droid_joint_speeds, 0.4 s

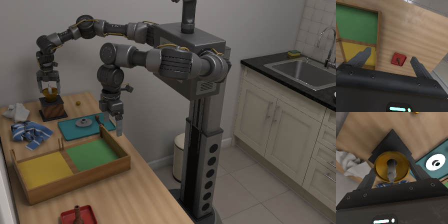R joints 97 41 -129 53 -65 24 48, 599 -536 154, 0 0 -100, -84 54 0, 90. L joints 113 29 -105 98 -84 20 157, 538 233 326, 0 0 -100, 0 100 0, 110. Torso joints 886. Base. Camera 957 1265 1010, -48 -73 -49, -85 52 5

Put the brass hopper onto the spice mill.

[-0.01, 0.00, 0.00, 0.00, 0.00, 0.00, 0.00, 0.00, 0.00, 0.00, 0.00, 0.00, 0.00, 0.00, 0.00, 0.00, 0.000, 0.000, 0.000, 0.000]
